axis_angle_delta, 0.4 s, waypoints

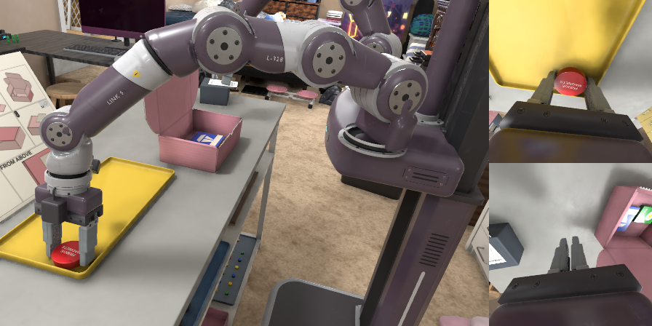R 516 -277 944, 13 21 -97, -37 92 15, 10. L 537 487 819, -1 17 -98, -100 -3 0, 56. Base. Camera 151 875 1283, 20 -86 -47, -96 -28 10

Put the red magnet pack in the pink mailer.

right position: 0.0 0.0 0.0; rotation: 0.50 -0.46 -0.74 0.1
left position: -0.1 -0.3 1.1; gripper: 5.2
base: 0.0 0.0 0.0
